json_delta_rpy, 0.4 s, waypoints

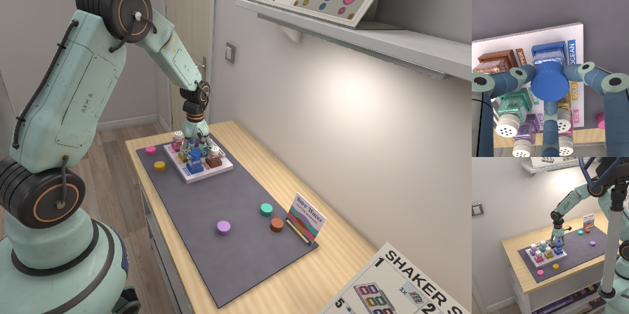R 426 213 111, 1 0 -100, -77 64 -1, 36, tips 0 -27 146, 22 12 146, -22 14 145. Base. Camera 89 -485 685, 49 64 -60, 84 -54 10

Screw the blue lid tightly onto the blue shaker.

{"arm": {"position": {"x": 1.2, "y": -0.4, "z": -2.1}, "rotation": {"roll": 0.1, "pitch": -0.1, "yaw": -51.5}, "grip": 0.15, "thumb": {"thumb_x": 0.0, "thumb_y": 14.9, "thumb_z": -5.4}, "index": {"index_x": -18.5, "index_y": -11.6, "index_z": -9.0}, "middle": {"middle_x": 18.0, "middle_y": -12.1, "middle_z": -8.0}}, "base": {"forward": 0.0, "left": 0.1, "turn_left": 0.0}}
